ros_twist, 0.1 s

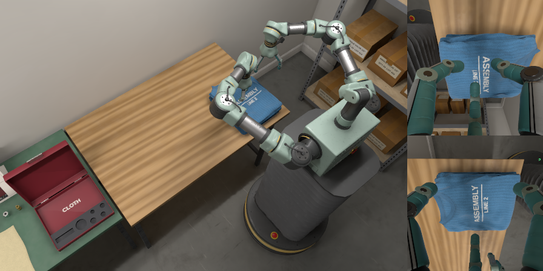R 558 -110 1080, 0 -5 -100, -88 48 -3, 125, tips 0 -70 147, 61 35 147, -61 35 147. L 505 112 1043, 0 3 -100, 85 52 2, 44, tips 0 36 147, 24 -14 147, -23 -13 147. Base. Camera -206 917 2445, 39 -32 -87, -60 -80 2

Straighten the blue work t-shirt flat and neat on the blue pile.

right_twist: {linear: {x: 0.000, y: 0.000, z: 0.000}, angular: {x: 0.00, y: 0.00, z: 0.00}}
right_gripper: {position: 0.125}
right_thumb: {thumb_x: 0.000, thumb_y: 0.000, thumb_z: 0.000}
right_index: {index_x: 0.000, index_y: 0.000, index_z: 0.000}
right_middle: {middle_x: 0.000, middle_y: 0.000, middle_z: 0.000}
left_twist: {linear: {x: -0.047, y: -0.019, z: -0.061}, angular: {x: 0.00, y: 0.00, z: 0.00}}
left_gripper: {position: 0.033}
left_thumb: {thumb_x: 0.000, thumb_y: -0.038, thumb_z: 0.000}
left_index: {index_x: -0.020, index_y: 0.017, index_z: 0.001}
left_middle: {middle_x: 0.017, middle_y: 0.016, middle_z: 0.000}
cmd_vel: {linear: {x: 0.000, y: 0.000}, angular: {z: 0.00}}
